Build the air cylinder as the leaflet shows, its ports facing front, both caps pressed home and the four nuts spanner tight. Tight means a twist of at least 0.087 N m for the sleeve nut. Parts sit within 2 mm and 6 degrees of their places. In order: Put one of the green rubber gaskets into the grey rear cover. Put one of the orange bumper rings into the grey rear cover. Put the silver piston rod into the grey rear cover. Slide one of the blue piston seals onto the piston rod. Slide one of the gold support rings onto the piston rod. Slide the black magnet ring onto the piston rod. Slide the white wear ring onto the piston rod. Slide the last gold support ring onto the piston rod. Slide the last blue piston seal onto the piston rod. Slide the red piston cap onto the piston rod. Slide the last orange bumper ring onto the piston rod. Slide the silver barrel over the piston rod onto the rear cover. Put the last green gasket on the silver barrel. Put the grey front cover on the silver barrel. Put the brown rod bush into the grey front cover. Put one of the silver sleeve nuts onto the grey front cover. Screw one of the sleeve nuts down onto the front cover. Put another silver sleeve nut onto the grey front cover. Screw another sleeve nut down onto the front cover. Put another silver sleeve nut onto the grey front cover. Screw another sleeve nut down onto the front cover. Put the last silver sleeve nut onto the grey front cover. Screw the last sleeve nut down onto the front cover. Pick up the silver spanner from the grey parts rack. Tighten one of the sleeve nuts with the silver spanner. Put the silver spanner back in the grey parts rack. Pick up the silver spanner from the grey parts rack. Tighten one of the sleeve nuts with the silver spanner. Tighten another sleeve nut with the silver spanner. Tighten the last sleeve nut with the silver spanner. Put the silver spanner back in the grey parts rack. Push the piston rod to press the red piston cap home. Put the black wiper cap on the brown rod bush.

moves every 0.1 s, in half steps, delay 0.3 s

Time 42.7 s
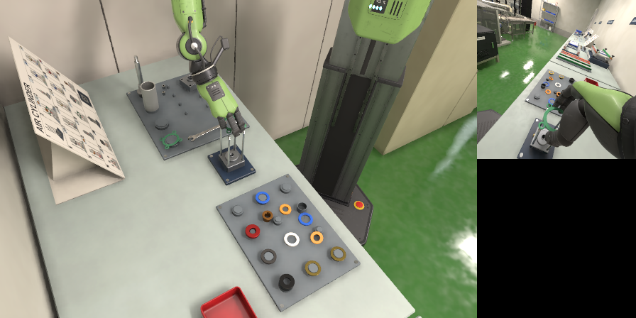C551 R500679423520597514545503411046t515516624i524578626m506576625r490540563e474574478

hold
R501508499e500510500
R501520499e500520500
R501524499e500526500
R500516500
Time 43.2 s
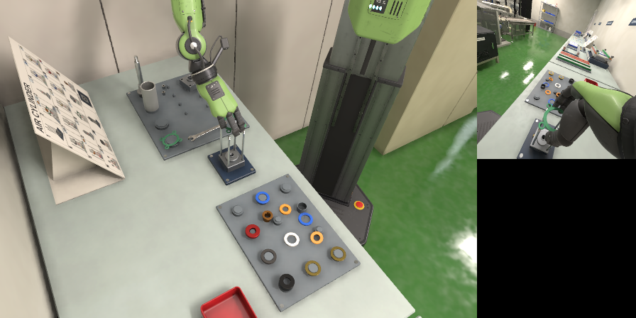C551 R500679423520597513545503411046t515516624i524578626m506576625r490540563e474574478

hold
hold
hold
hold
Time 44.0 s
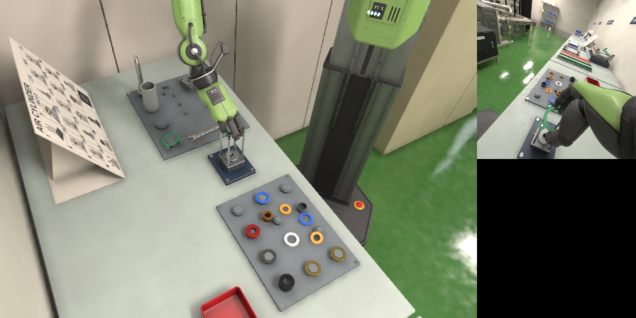C551 R500683423520597513545503411046t515516624i524578626m506576625r490540563e474578478

hold
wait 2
R500504500
R500508500
R500508500
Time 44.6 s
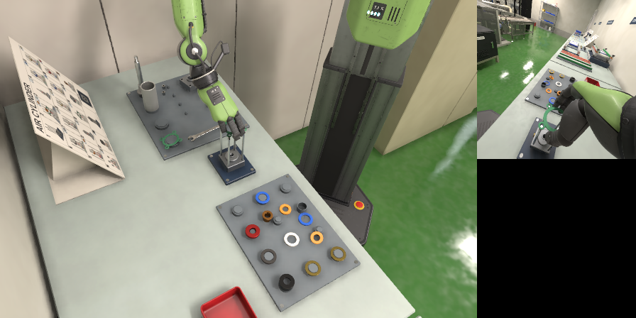C551 R500683422520597513545503411046t515516624i524578626m506576625r490540563e474577478

hold
hold
hold
R501506499e500506500
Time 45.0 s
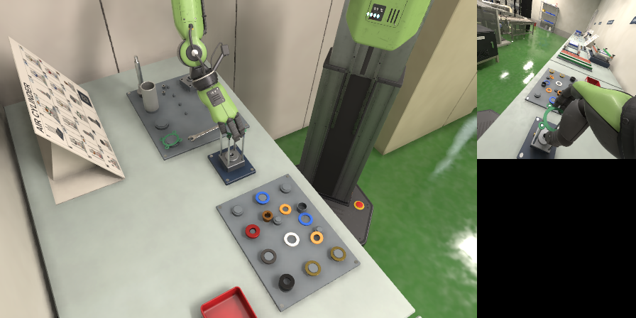C551 R500684422520597513545503411046t515516624i524578626m506576625r490540563e474579478

R501516499e500518500
R501524499e500526500
R500522500e500522500
hold
hold
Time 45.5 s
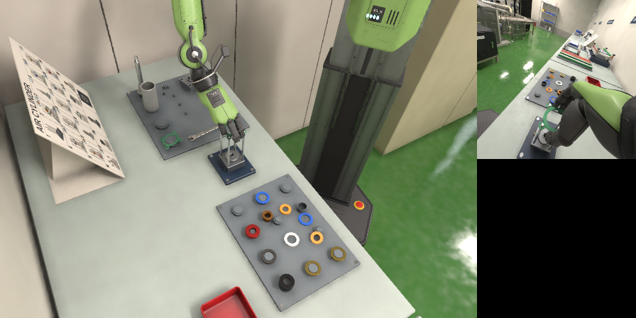C551 R500686422521597513545503411046t515516624i524578626m506576625r490540563e474582478

hold
hold
Rt501502500i499497499m500499500
Rt500501500i500499500
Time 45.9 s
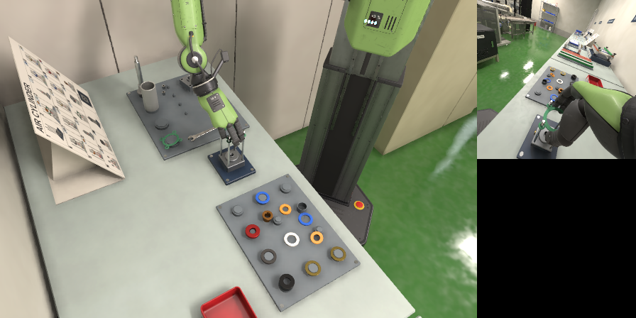C551 R500688422521597513546503411046t515516624i524578626m506576625r490540563e474583478

Rt500499500i500501500m500501500
Rt500498500i500502500m500503500
Rt500497500i500503500m500504500
Rt500496500i500504500m500505500
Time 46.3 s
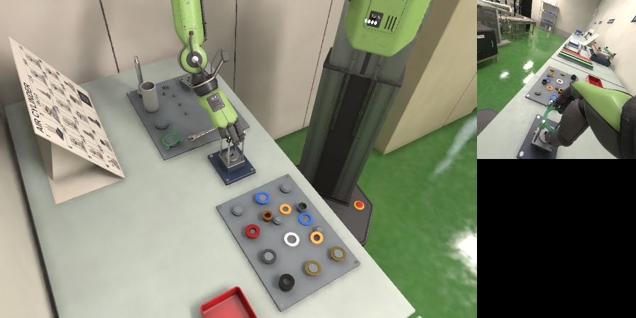C551 R500689422521597513546503411046t515515624i524578626m506576625r490540563e474583478

Rt500491500i500510500m500510500r500500501
Rt500491500i500509500m500509500r500500502
Rr500500503
Rm500503500
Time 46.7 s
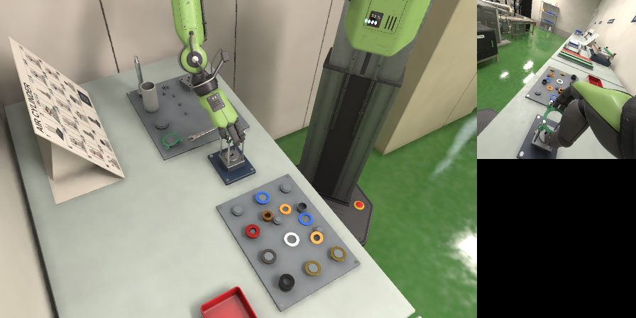C551 R500688422521597513546503411055t515512624i524582626m506581625r490540563e474583478

hold
hold
hold
R501498499
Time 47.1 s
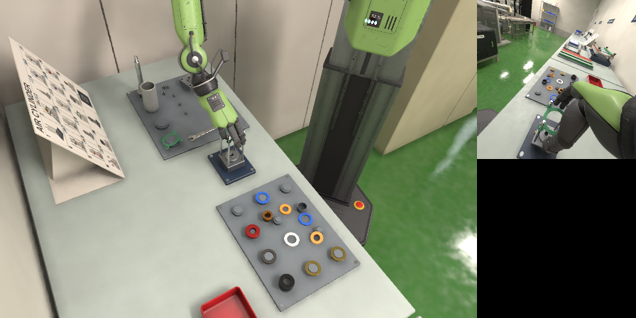C551 R500688422521597513546503411071t515504624i524590626m506590625r490540566e474583478

R501488499e500490500
R500476500e500478500
R500474500e500474500
R501484501e500484500
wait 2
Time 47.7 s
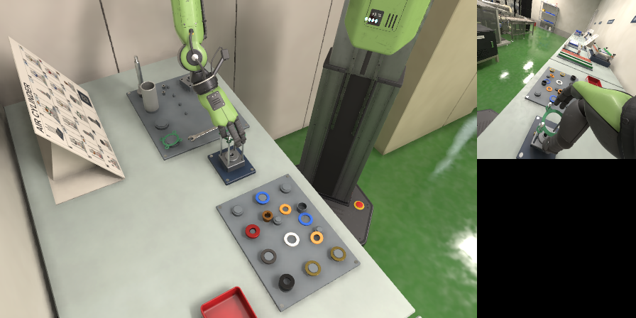C551 R500686422521597513546502411071t515504624i524590626m506590625r490540566e474581478

hold
hold
R500498500t500503501m500498501
Rt500512501i500491500m500490501
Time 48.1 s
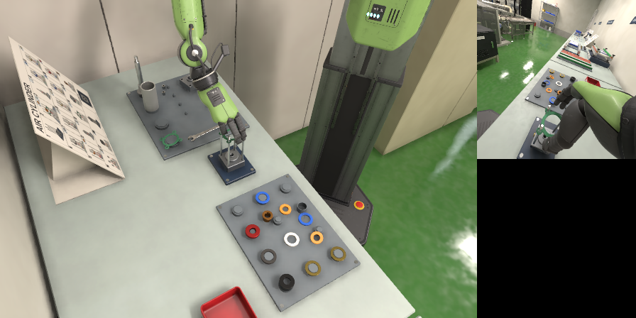C551 R500684422520597513545503411071t515504624i524590626m506590625r490540566e474579478

Rt500513500i500489500m500488500
Ri500489500m500488500
Rt500508500i500490500m500495500
Rt500502500i500495500m500495500
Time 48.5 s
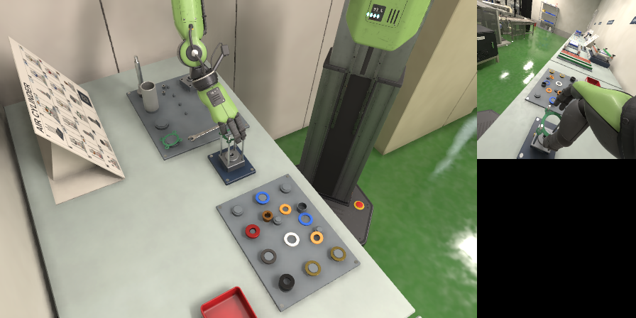C551 R500684422521597513546502411053t515513625i524582626m506581626r490540566e474579478

Rt500502500i500496500m500496500
Ri500497499m500498499
Rt501509499i499494499m500496499r500500499
Rt500501500i500499500m500499500r500500501
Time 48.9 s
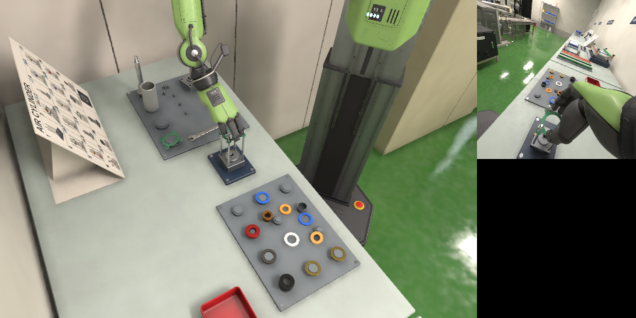C551 R500684422521597513546502411039t515519625i524573626m506573625r490540566e474579478

Rt500501500i500502500
Rt499498500r500500501
Rt500499500i500501500m500501500
hold
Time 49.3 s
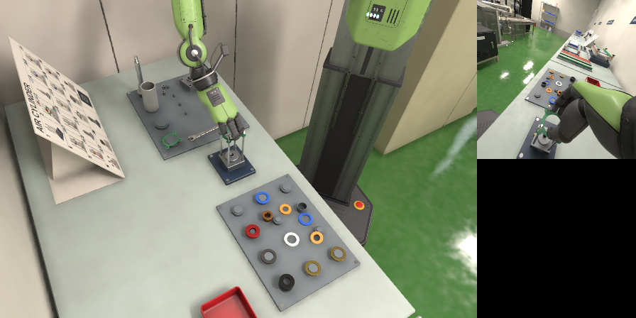C551 R500684422521597513546502411034t515522624i524571625m506571625r490540566e474579478

hold
R500502500
R500510500e500510500
R500522500e500522500
R501526499e500528500
R501518499e500518500
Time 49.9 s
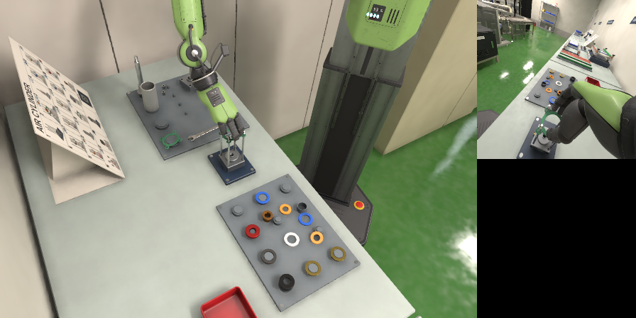C551 R500685422520597513545503411035t515522624i524572625m506572625r490540567e474579478

hold
hold
hold
R500498500
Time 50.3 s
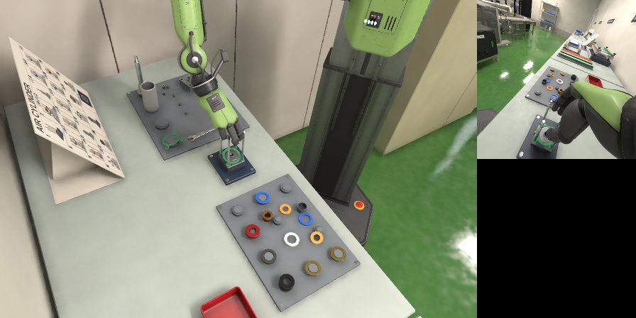C551 R500689422521597513545503411035t515522624i524572625m506572625r490540567e474583478

R500488500e500488500
R500470500e500470500
R501454501e500456500
R501446501e500452500
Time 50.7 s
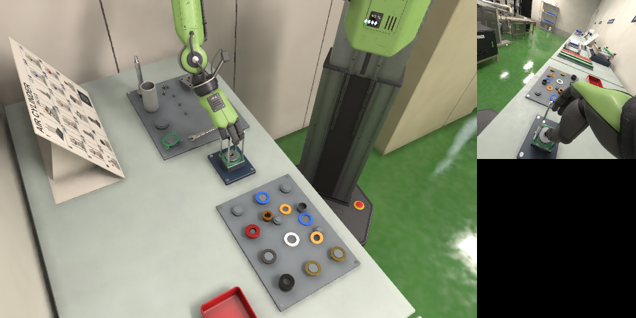C551 R500688422521597513546503411035t515522624i524572625m506572625r490540567e474582478

R500446503e500452500
R499454501e500454500
R499470501e500466500
hold
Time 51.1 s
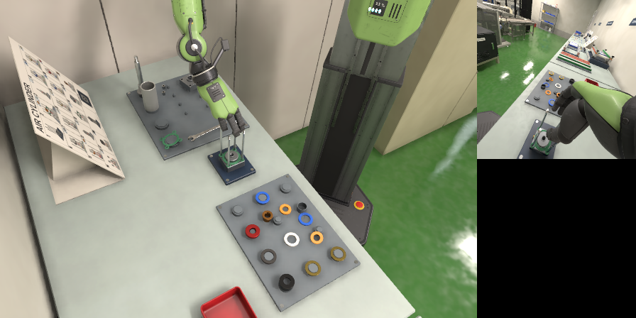C551 R500677422521597513546502411035t515522624i524572625m506572625r490540567e474572478

R501498501
hold
hold
hold
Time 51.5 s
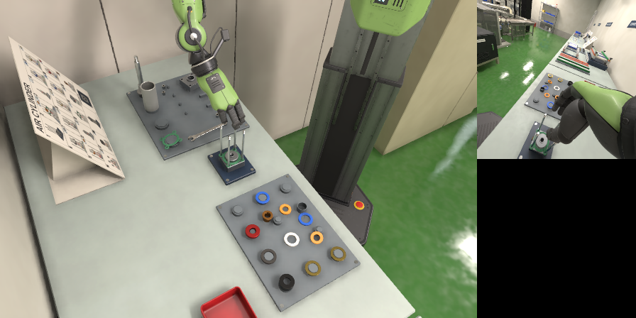C551 R500674422520597513545503411035t515522624i524572625m506572625r490540567e474568478

Ri500501500
Rt500495501i499507502m499494497
Rt500484502i497519502m499482484
Rt500473500i494524500m499472464
Rt500473498i493524497m500481462
Rt500482497m501491472
Ri497507498m501500486
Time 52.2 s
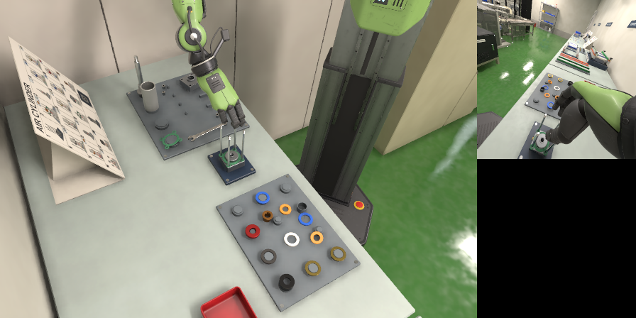C551 R500674422521597513545503411046t515511626i522586628m505558614r490540567e474568478

Rm501500492
hold
B500500502
B500500507
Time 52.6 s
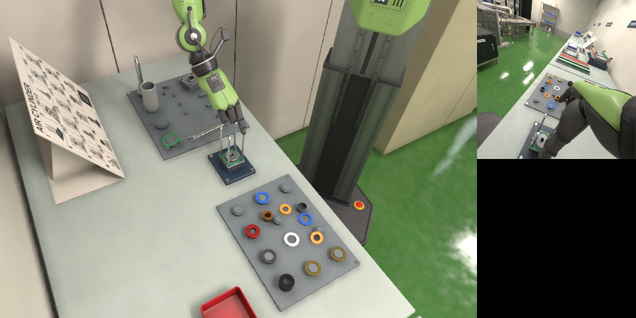C551 R500673422521597513546503411071t515488623i515605624m506544577r490540567e474568478

B500500517
B500500528
B500500539
B500500548
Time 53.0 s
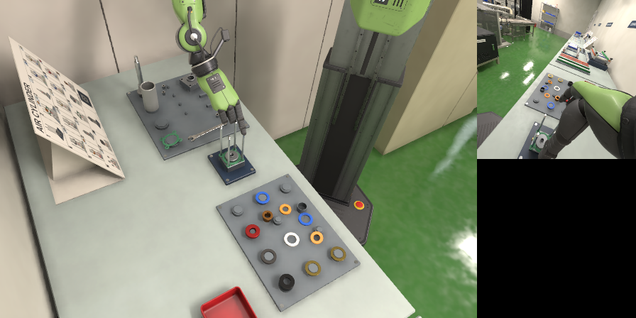C551 R501673421520597513547502412072t515488623i515605624m506544574r490540567e474568475

R503498497 B500500557
B500500565
B500500571
B500500576
